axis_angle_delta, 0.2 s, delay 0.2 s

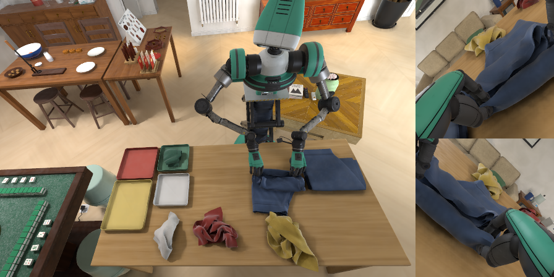R 518 -112 33, 21 3 -98, 97 13 21, 4, tips 17 38 123, 18 59 125, 4 57 125, -12 50 122, -28 53 109. L 531 75 32, 20 -3 -98, -97 14 -21, 0, tips 15 -38 124, 21 -52 126, 5 -53 126, -13 -47 122, -28 -49 109. Base. Camera 1082 -307 1108, -61 -8 -79, 0 100 -9

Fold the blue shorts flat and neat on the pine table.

right position: 0.3 -0.2 2.6; rotation: -0.60 0.70 -0.39 0.1; gripper: 0.0; thumb: 0.3 3.0 -1.5; index: 0.1 -2.1 -0.9; middle: 0.0 -1.1 -0.5; ring: 0.0 0.0 0.0; little: 0.0 0.1 0.0
left position: 0.3 0.2 2.6; thumb: 0.4 -3.2 -1.7; index: -0.2 2.1 -1.0; middle: 0.0 1.1 -0.6; ring: 0.0 0.0 0.0; little: 0.0 0.0 0.0
base: 0.0 0.0 0.0
